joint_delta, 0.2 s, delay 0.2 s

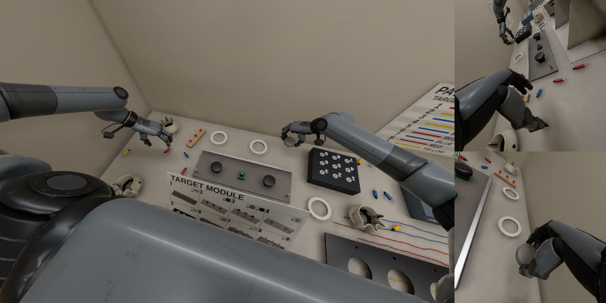R joints 52 52 -65 87 87 -42 -26, 624 -140 104, 0 0 -100, 48 88 0, 46, tips 16 15 124, 26 77 125, 6 77 124, -13 42 56. L joints 37 103 -69 103 145 -46 -90, 410 433 133, 0 0 -100, -36 93 0, 70, tips 17 -4 124, 27 -90 125, 6 -90 125, -13 -40 66. Torso joints 748. Base. Head 17 57. Camera 117 20 689, 52 16 -84, 29 -96 0

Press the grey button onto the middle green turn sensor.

R494519464630447506542485t503532492i499483497m500483495r500500501 L500499500499500501499499t500500500i500500500m500500500r500500500 T501 B500500500
